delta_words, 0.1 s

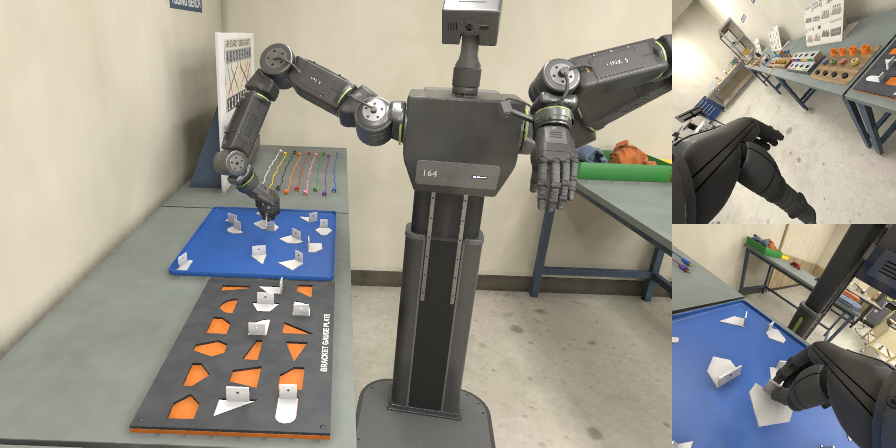R -179 494 1360, -6 97 25, 99 3 14, 0, tips 13 34 104, 20 45 105, 5 44 106, -8 34 51, -18 33 46. L 357 247 831, 0 100 0, 18 0 98, 81, tips 13 10 103, 18 -89 104, 3 -90 105, -11 -90 102, -24 -88 86. Base. Camera 571, 1 35 94, 100 -4 0

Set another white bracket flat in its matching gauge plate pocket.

R up 8 tipaway 0t501514495i499494498m500493496r500500499l500500499 L right 0 B500500500
